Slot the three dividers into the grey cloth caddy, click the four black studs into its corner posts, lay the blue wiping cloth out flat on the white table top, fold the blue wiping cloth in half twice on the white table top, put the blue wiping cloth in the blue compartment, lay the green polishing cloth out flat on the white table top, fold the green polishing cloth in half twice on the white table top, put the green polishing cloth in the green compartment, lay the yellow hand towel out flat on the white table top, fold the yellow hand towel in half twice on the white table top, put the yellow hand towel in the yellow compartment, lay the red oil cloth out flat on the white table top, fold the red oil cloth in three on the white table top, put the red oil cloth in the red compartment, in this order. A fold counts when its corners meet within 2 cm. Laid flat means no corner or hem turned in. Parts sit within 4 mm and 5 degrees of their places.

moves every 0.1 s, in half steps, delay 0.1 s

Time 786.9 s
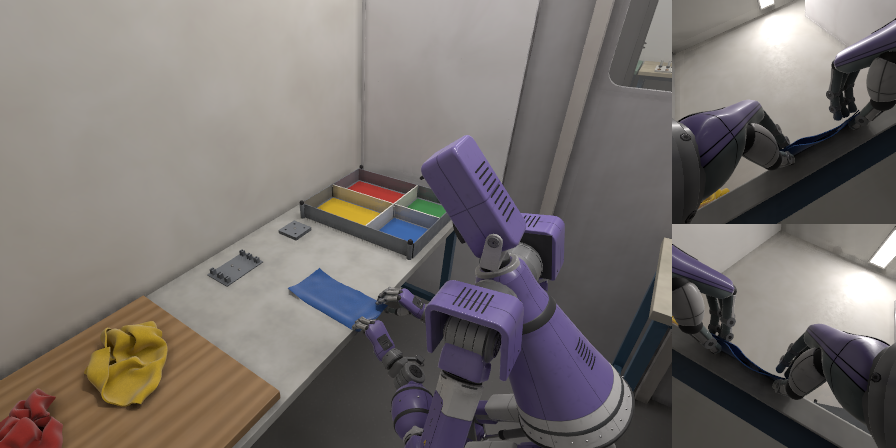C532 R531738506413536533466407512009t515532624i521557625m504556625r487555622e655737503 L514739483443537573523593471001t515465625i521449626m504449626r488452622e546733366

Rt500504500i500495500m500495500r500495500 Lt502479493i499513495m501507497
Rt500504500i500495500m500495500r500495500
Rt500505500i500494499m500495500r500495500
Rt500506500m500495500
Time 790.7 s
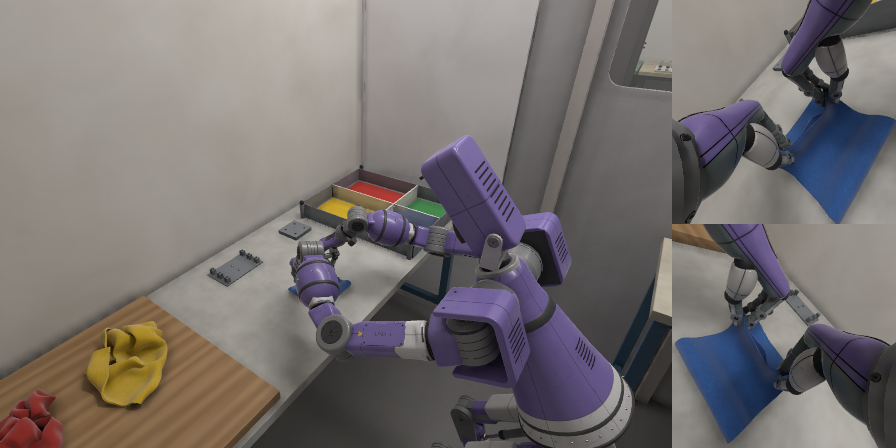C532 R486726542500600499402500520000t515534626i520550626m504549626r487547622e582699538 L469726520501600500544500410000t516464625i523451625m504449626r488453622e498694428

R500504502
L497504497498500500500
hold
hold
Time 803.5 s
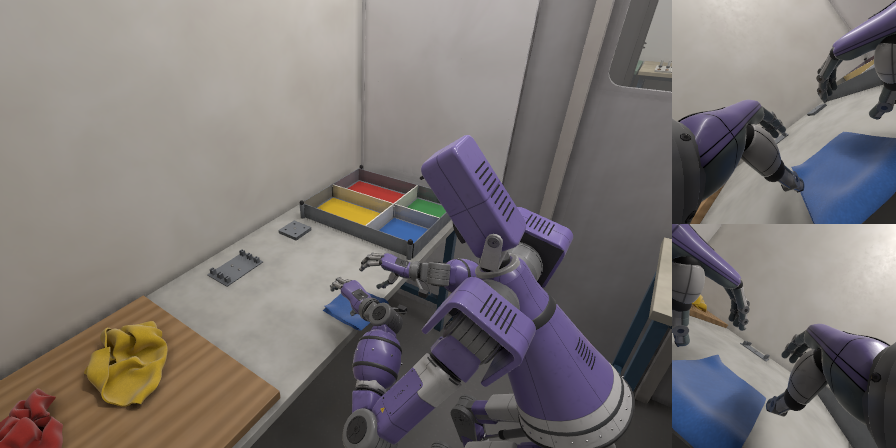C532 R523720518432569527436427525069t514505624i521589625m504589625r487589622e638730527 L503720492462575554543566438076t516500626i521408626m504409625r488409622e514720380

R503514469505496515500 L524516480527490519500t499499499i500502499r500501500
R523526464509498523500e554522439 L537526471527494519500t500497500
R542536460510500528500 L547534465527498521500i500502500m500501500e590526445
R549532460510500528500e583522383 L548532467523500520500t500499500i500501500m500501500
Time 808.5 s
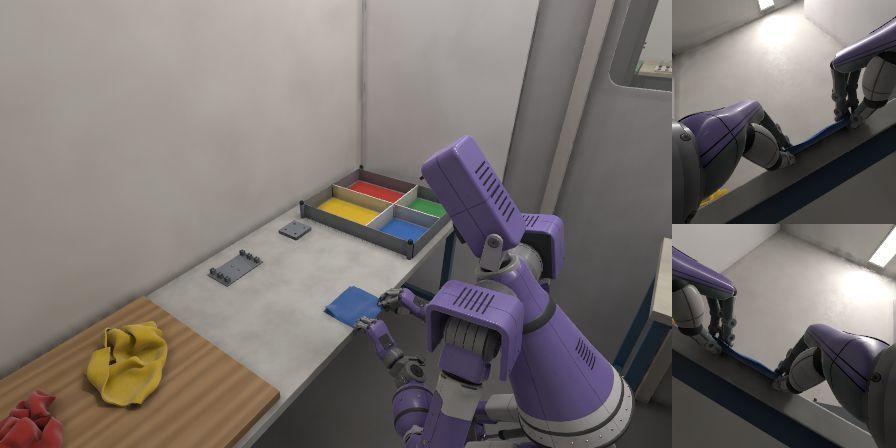C532 R532739506413536533466407513003t515534626i522551626m503552627r487549623e656738500 L515739483442536573522593471003t516465626i521447626m504448627r487452621e546733367

R493488506499500494500 L493486506495500497500
R487476507496498491500 L488474509492500493500
R482464512495500487500i499492497 L484464512490500490500
R481458515495500487500t501522493 L483460514488502490500
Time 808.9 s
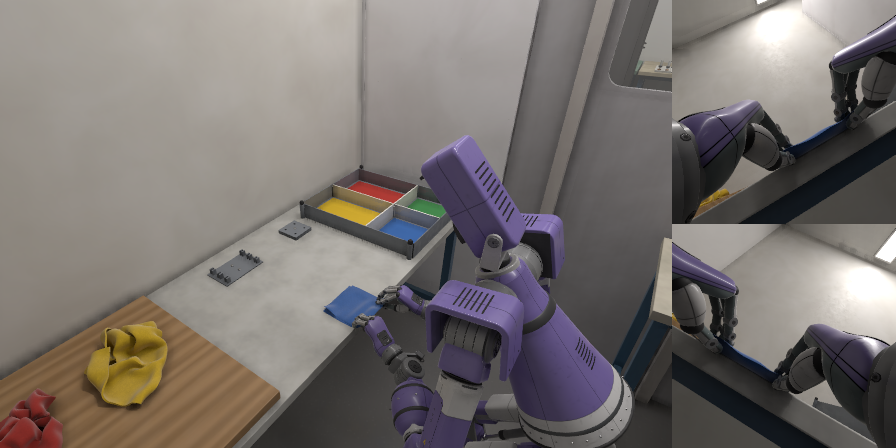C532 R530736507414541532462409514002t515534626i522551626m503551627r487548622e655739497 L514736485443540572525591468002t516465625i521447626m504449627r487453621e546733367

R481456515495498487500i498491497 L478458513488502490500
R479462517495496485500t501523493 L476460513488502490500
R476464520494496481500 L473458516485502489500
R464448524492498475500 L464446522480504486500e405464533
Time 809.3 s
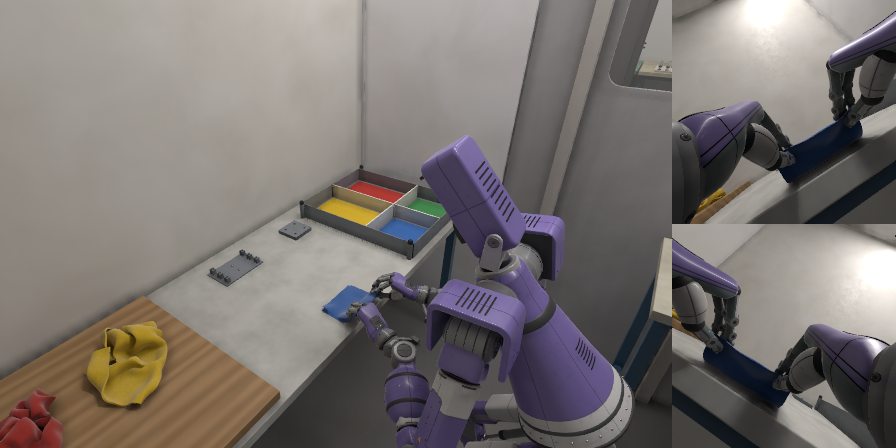C532 R526728510419550529453414517002t515534626i521552626m503551627r487548622e650739502 L509728487448551568531586460002t516465625i521447626m504449627r488453621e540733369

R457438528490496472500 L459438526476504483500
R460436531490496472500 L461438525476504483500
R464434533492496473500 L463436527476506483500
R461432529492494475500 L459432530478506484500
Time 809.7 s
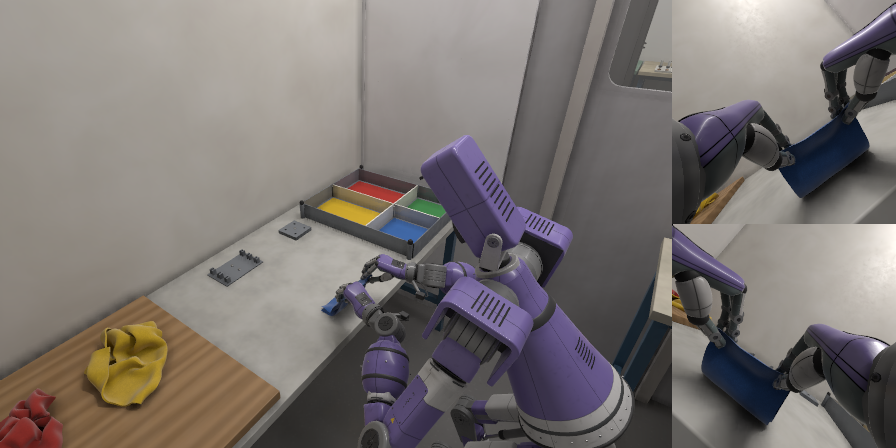C532 R518716516429567523437426521002t515535626i520552626m503551627r487547622e632732526 L502716493457567561539575446002t516465626i521447626m504449627r488453621e520724378

R459434528493494477500 L458434530479504486500
R458432530493494477500 L456434530481504488500e435432558
R459434530493496479500 L455438528483504487500
R458432532494496481500 L454440531483504489500
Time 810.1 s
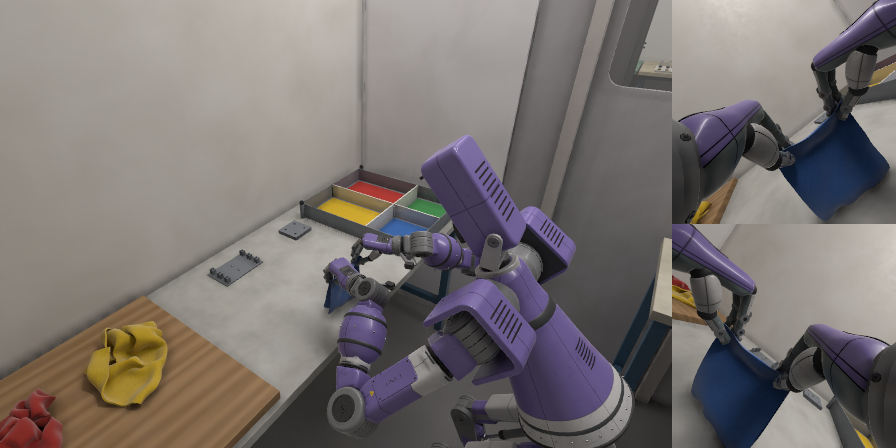C532 R510702521442580517423439521001t516535626i520552626m503551627r487547622e613719539 L494702499466580550543561433002t516465626i521447626m504449627r488453621e504711391

R456434534495496485500 L452442533488504490500
R457436536496498491500 L451442536492502493500
R455442537497500497500i500489496 L451444536495500497500
R451446540499500496500 L453444535496500499500
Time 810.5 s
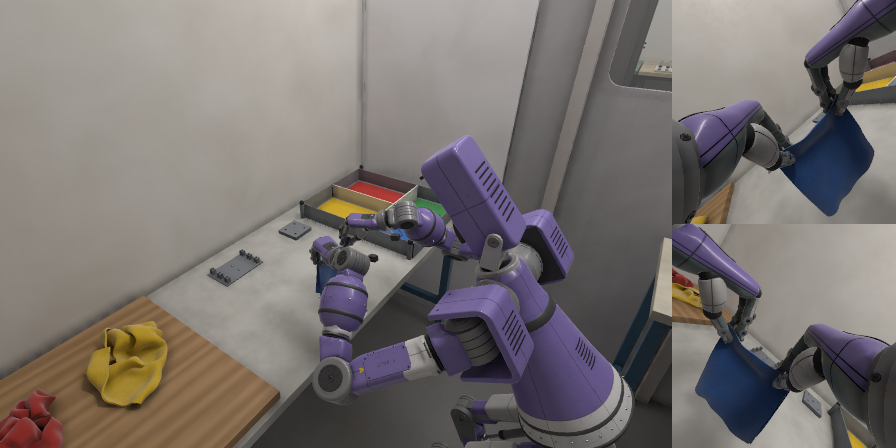C532 R501688528451586512416450520001t516535626i520552626m503551627r487547622e598706544 L484690506474586543545551426002t516465626i521447626m504449627r488453621e496699403

R451450540e460448505 L454446533498500498500
R461462529498500498500 L463458527498500498500
R475476518t500521493 L475472518500500498500
L488488509
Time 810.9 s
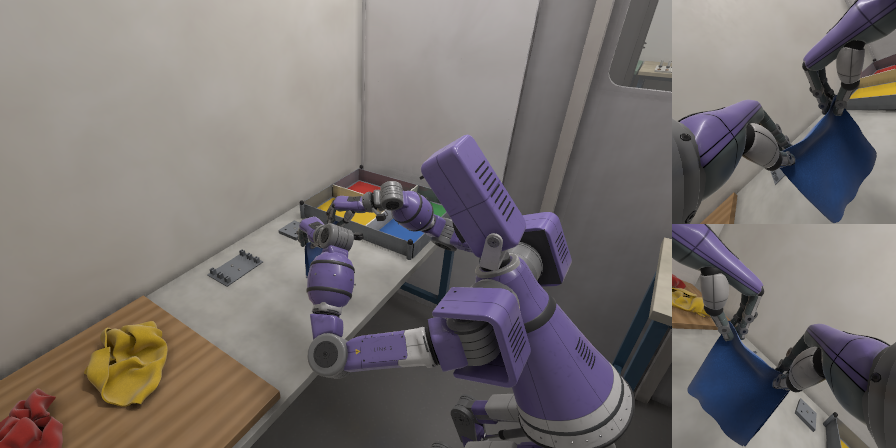C532 R492678535454588511414452520001t516535626i522553626m503551627r487547622e590695545 L475679513475588541544548424002t516465626i521447626m504449627r488453621e494690412

hold
R500500500500500500500
hold
hold
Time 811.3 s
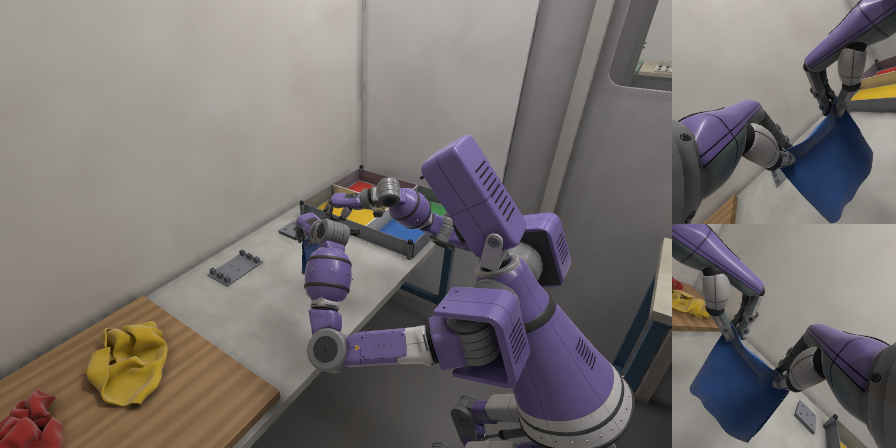C532 R490677536453588511415452520001t516535626i522552626m503551627r487547622e588694544 L474677514476588541545548425002t516465626i521447626m504449627r488453621e493689413

hold
hold
hold
hold
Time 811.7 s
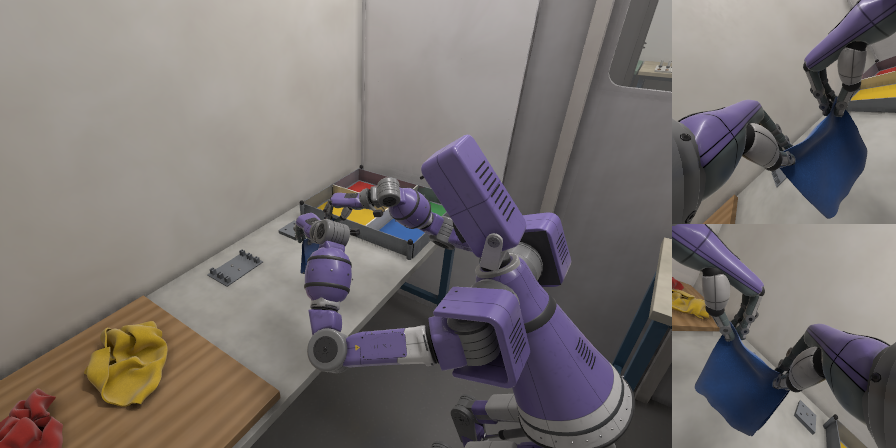C532 R490677536453588511415452520001t516535626i522552626m503551627r487547622e588694544 L474677514475588541545548425002t516465626i521447626m504449627r488453621e493689413

hold
hold
hold
hold
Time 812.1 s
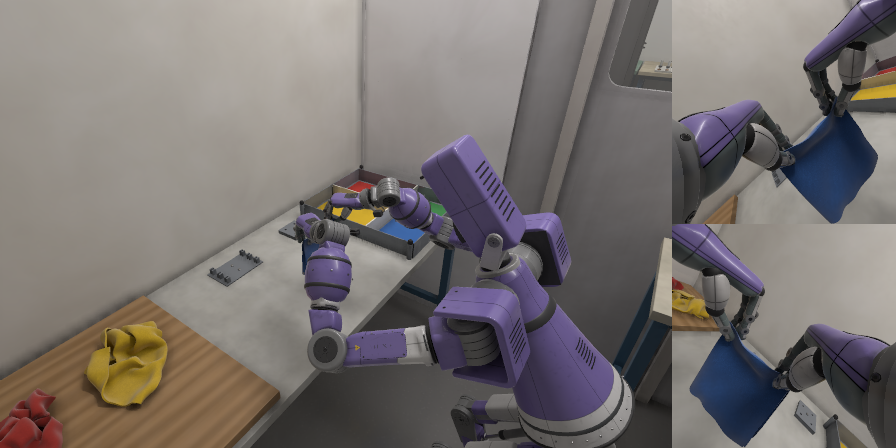C532 R490677536453588511415452520001t516535626i522552626m503551627r487547622e588694544 L474677514475588541545548425002t516465626i521447626m504449627r488453621e493689413

hold
hold
hold
hold
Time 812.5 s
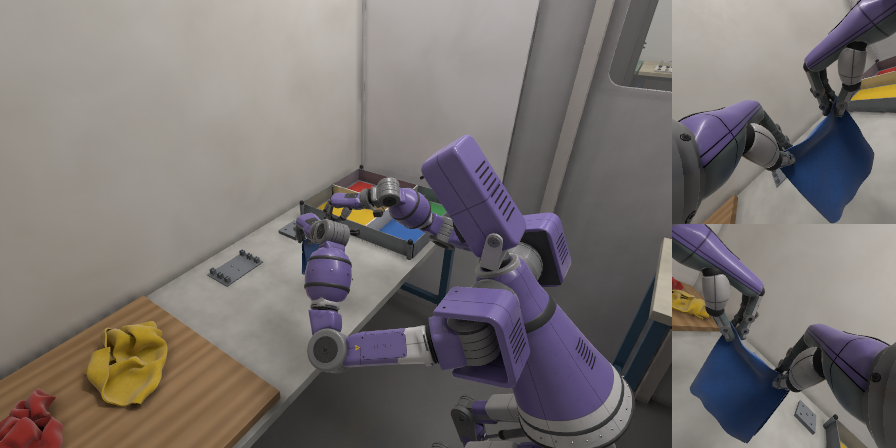C532 R490677536453588511415452520001t516535626i522552626m503551627r487547622e588694544 L474677514475588541545548425002t516465626i521447626m504449627r488453621e493689413

hold
hold
hold
hold
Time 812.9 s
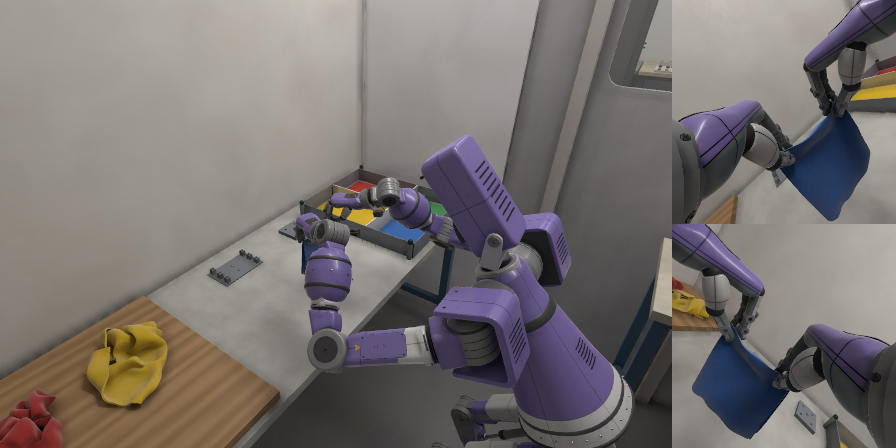C532 R490677536453588511415452520001t516535626i522552626m503551627r487547622e588694544 L474677514475588541545548425002t516465626i521447626m504449627r488453621e493689413

hold
hold
hold
hold
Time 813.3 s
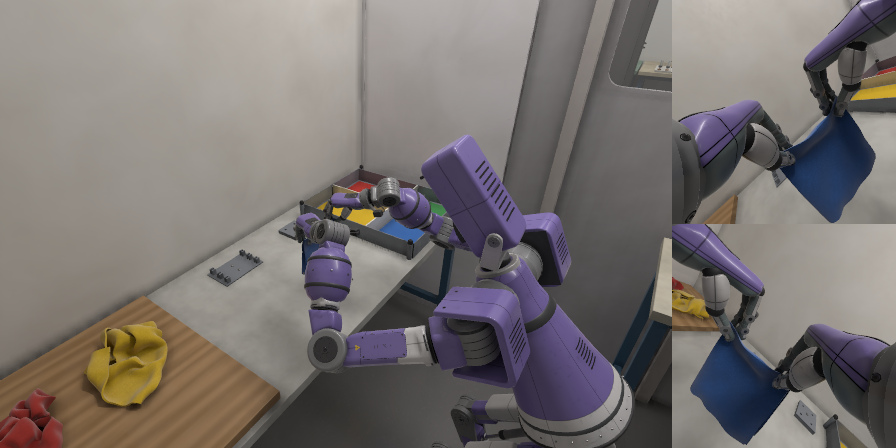C532 R490677536453588511415452520001t516535626i522552626m503551627r487547622e588694544 L474677514475588541545548425002t516465626i521447626m504449627r488453621e493689413

hold
hold
hold
hold
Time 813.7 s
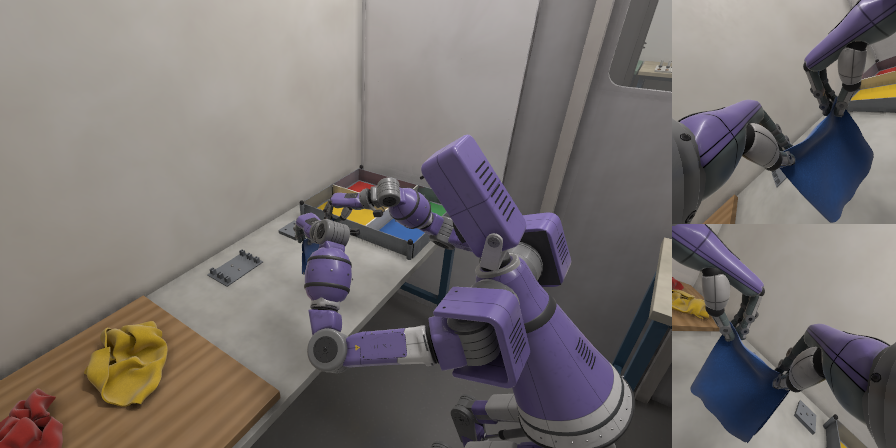C532 R490677536453588511415452520001t516535626i522552626m503551627r487547622e588694544 L474677514475588541545548425002t516465626i521447626m504449627r488453621e493689413

hold
hold
hold
hold
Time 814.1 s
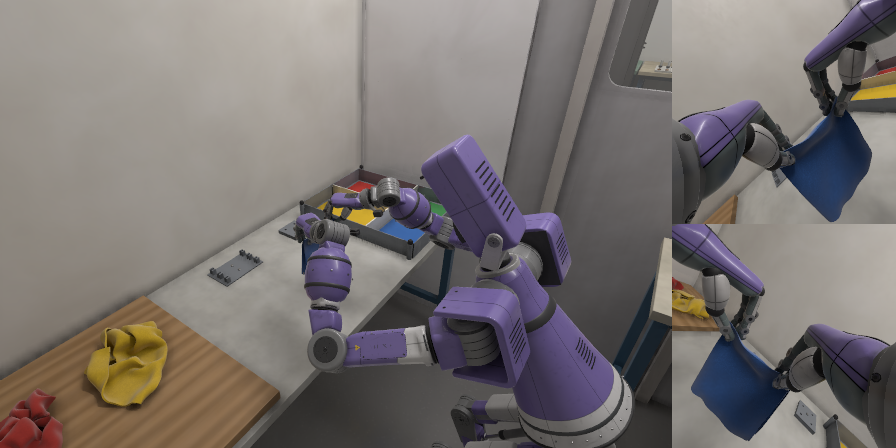C532 R490677536453588511415452520001t516535626i522552626m503551627r487547622e588694544 L474677514475588541545548425002t516465626i521447626m504449627r488453621e493689413

hold
hold
hold
hold
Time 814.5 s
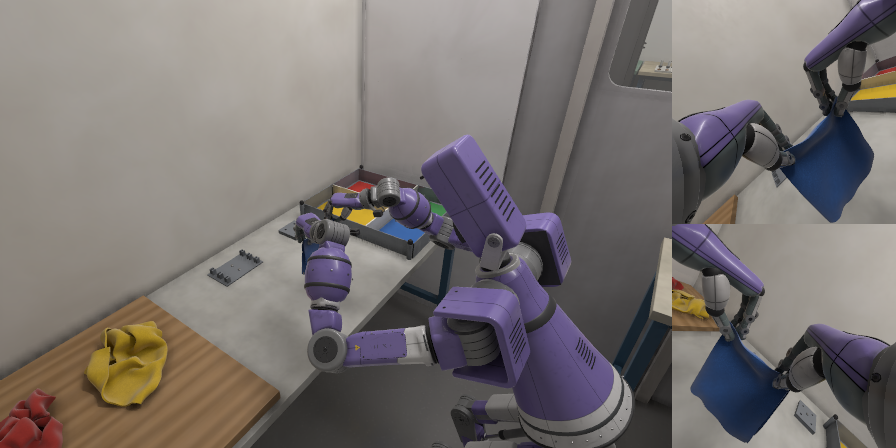C532 R490677536453588511415452520001t516535626i522552626m503551627r487547622e588694544 L474677514475588541545548425002t516465626i521447626m504449627r488453621e493689413

hold
hold
B500499500
B500497500
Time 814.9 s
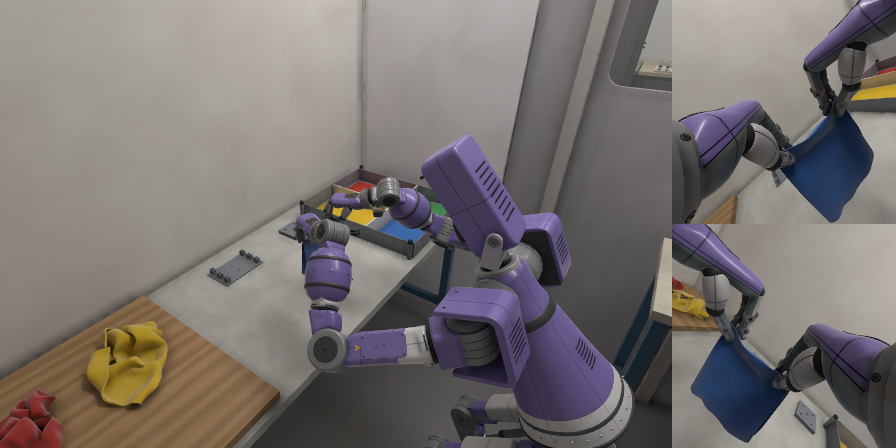C532 R490677536453588511415452520001t516535626i522552626m503551627r487547622e588694544 L474677514475588541545548425002t516465626i521447626m504449627r488453621e493689413

R500500502 B501495500
L500500500 B501492500
B501489500
B501486500
